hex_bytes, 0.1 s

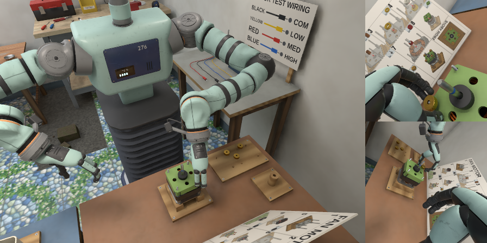R -274 452 324, 0 100 0, 100 0 -8, 65, tips 12 1 104, 20 78 105, 5 79 105. L 17 542 371, -1 100 1, -17 -1 98, 27, tips 13 -19 104, 20 -59 105, 5 -59 105. Base. Camera 664, -3 66 75, 100 5 0

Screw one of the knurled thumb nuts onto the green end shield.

7FC7FD8028008008003228008008008008008008008008007FC7F88028078005DAA93800800800800800800800800800800800800
